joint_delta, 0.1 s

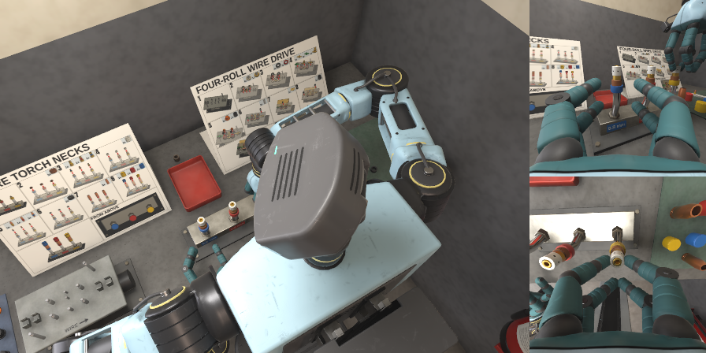R joints 81 32 -94 123 -102 87 3, 336 -54 160, 1 0 -100, -3 -100 0, 15, tips 18 -16 131, 19 15 131, -19 7 130, -19 -6 130. L joints 29 55 -121 112 -101 -91 -141, 290 151 120, 90 -38 22, -39 -92 0, 42, tips 19 29 131, 19 -30 132, -19 -29 131, -19 29 131. Torso joints 780. Base. Camera -88 165 1079, 45 -23 -86, -49 -87 -2

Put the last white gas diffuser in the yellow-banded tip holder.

R500500500500500500500508t500494500i500505500m500507500r500493500 L500500500500500500500499t500500500i500500500m500500500r500500500 B500500500
